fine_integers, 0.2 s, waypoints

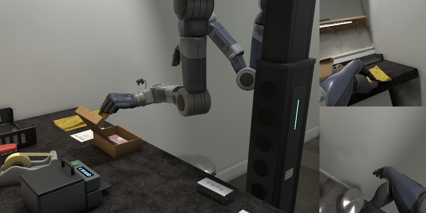R 440 -95 158, 0 0 -100, 100 0 0, 96, tips 15 -12 123, 21 106 124, 4 106 125, -13 107 122, -28 104 102. L 463 319 19, 50 52 -69, 0 -80 -60, 0, tips 15 -39 125, 16 -52 126, 6 -45 63, -10 -42 56, -22 -41 51. Camera -704 1002 485, 73 -61 -31, -64 -77 0
43957,-9521,15807,-22209,-22208,35,9600,1496,-1204,12306,2111,10564,12424,395,10632,12533,-1254,10667,12163,-2815,10435,10223,46306,31892,1881,-24237,2132,-6436,0,1458,-3927,12544,1647,-5182,12571,627,-4470,6301,-1001,-4223,5637,-2157,-4132,5109

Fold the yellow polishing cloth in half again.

43969,-9523,15802,-22214,-22212,23,9600,1492,-1200,12307,2112,10562,12425,393,10631,12533,-1256,10666,12164,-2816,10434,10224,46319,32122,2330,-25744,1661,-6841,0,1665,-6171,11665,2019,-3225,11736,628,-4479,6303,-1019,-4230,5638,-2112,-4110,5121
